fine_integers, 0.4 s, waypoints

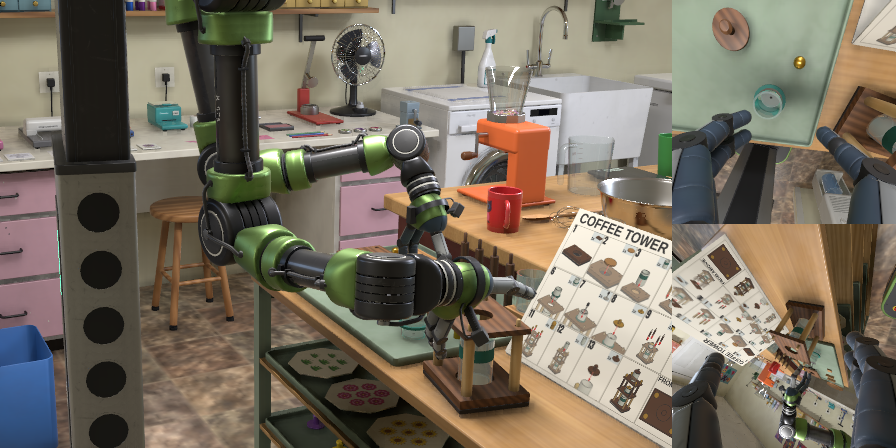R 379 -442 226, 57 54 -62, -81 22 -55, 126, tips 0 -75 146, 12 74 147, -12 74 147. L 472 -4 141, -1 0 -100, 23 -97 0, 69, tips 0 44 145, 12 -43 147, -12 -43 147. Base. Camera -198 -1606 725, 28 92 -27, 96 -29 2
37879,-44198,22575,-15568,16166,-119,12610,0,-7487,14558,1152,7365,14673,-1151,7364,14673,47200,-410,14089,31202,3560,-121,6949,0,4394,14500,1151,-4264,14688,-1151,-4267,14674,0,0,0

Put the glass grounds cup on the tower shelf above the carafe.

37888,-44178,22571,-15576,16167,-130,12610,0,-7483,14560,1151,7360,14675,-1151,7360,14675,46956,2109,9105,31150,4074,-43,7003,0,4418,14501,1151,-4299,14690,-1152,-4303,14675,-3,1,1
